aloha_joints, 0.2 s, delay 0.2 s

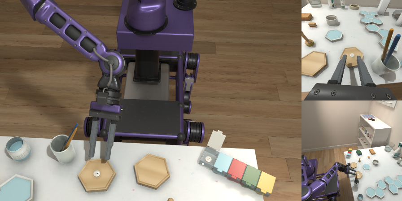R joints 75 77 71 137 -153 60 -83, 522 -92 60, 78 -11 -61, -14 -99 0, 33. Torso joints 54. Camera 868 63 763, -61 -3 -80, -6 100 0
[1.306, 1.343, 1.242, 2.396, -2.669, 1.052, -1.455, 0.41, 0.054]

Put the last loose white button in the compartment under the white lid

[1.246, 1.406, 1.186, 2.282, -2.721, 1.023, -1.473, 0.38, 0.055]
